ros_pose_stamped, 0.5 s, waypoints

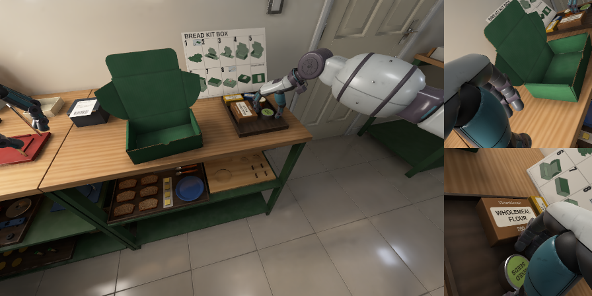R 796 -356 891, 6 -7 -100, 74 68 0, 71, tips 21 13 153, 30 103 155, 6 104 154. L 629 361 1057, 13 -11 -98, -76 63 -18, 36, tips 21 -30 153, 30 -87 154, 6 -86 154. Base. Camera 233 -18 1323, 67 -16 -73, -23 -97 0
right_pose: {position: {x: 0.7957, y: -0.3561, z: 0.8909}, orientation: {x: 0.401, y: 0.915, z: -0.020, w: 0.041}}
right_gripper: {position: 0.0707}
right_thumb: {thumb_x: 0.0214, thumb_y: 0.0125, thumb_z: 0.1535}
right_index: {index_x: 0.0297, index_y: 0.1034, index_z: 0.1547}
right_middle: {middle_x: 0.0061, middle_y: 0.1038, middle_z: 0.1545}
left_pose: {position: {x: 0.6286, y: 0.3606, z: 1.0568}, orientation: {x: -0.425, y: 0.901, z: -0.080, w: 0.036}}
left_gripper: {position: 0.0365}
left_thumb: {thumb_x: 0.0208, thumb_y: -0.0298, thumb_z: 0.1529}
left_index: {index_x: 0.0296, index_y: -0.0871, index_z: 0.1542}
left_middle: {middle_x: 0.0058, middle_y: -0.0863, middle_z: 0.1541}
base: {forward: 0.0000, left: 0.0000, turn_left: 0.000}

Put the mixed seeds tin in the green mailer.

right_pose: {position: {x: 0.7966, y: -0.3562, z: 0.8835}, orientation: {x: 0.401, y: 0.915, z: -0.020, w: 0.042}}
right_gripper: {position: 0.0710}
right_thumb: {thumb_x: 0.0216, thumb_y: 0.0124, thumb_z: 0.1535}
right_index: {index_x: 0.0297, index_y: 0.1032, index_z: 0.1547}
right_middle: {middle_x: 0.0060, middle_y: 0.1038, middle_z: 0.1544}
left_pose: {position: {x: 0.6286, y: 0.3607, z: 1.0567}, orientation: {x: -0.425, y: 0.901, z: -0.080, w: 0.036}}
left_gripper: {position: 0.0367}
left_thumb: {thumb_x: 0.0210, thumb_y: -0.0296, thumb_z: 0.1529}
left_index: {index_x: 0.0296, index_y: -0.0873, index_z: 0.1542}
left_middle: {middle_x: 0.0059, middle_y: -0.0856, middle_z: 0.1540}
base: {forward: -0.0001, left: 0.0001, turn_left: 0.000}
